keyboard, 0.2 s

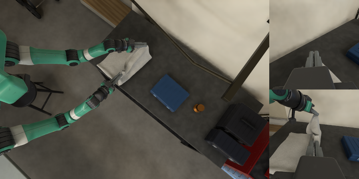R -100 966 276, 57 34 74, 79 0 -61, 3. L 60 953 475, 86 45 25, 28 0 -96, 3. Base. Camera 1139, -1 98 19, 100 1 0

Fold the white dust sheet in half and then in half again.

R> d23 f7 s18 k1 j1 x3 L> d23 f7 s17 e1 j2 x3
